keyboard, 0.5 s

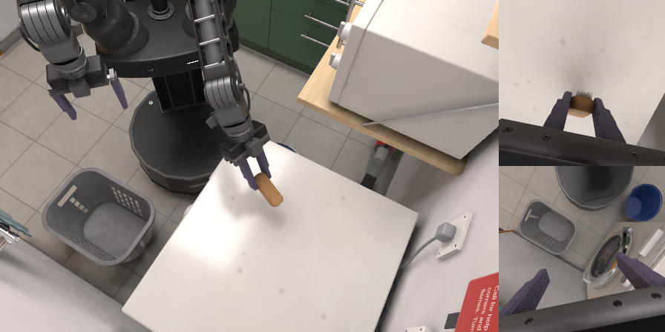R -353 743 519, 0 100 0, 96 0 26, 110. L 37 860 387, 32 86 -39, 73 4 68, 35. Camera 1810, 1 90 44, 100 -1 0

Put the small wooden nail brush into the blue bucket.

L> a15 w134 i12 q8 j12 x35
